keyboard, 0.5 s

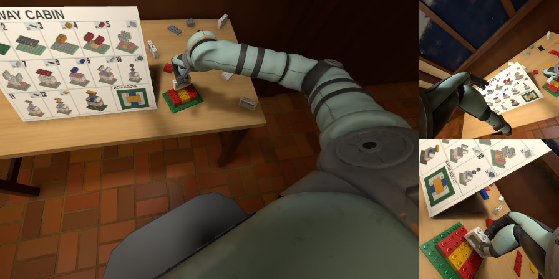R -48 489 452, 0 100 2, -61 -2 79, 11, tips 13 25 104, 17 49 105, 4 48 106. L -188 96 250, 0 100 0, 49 0 -87, 81, tips 13 10 103, 18 -89 104, 3 -90 105. Base. Head -30 55. Camera 1275, 9 90 42, 99 -10 0

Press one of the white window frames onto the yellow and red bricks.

R> a8 f1 w5 e2 x11
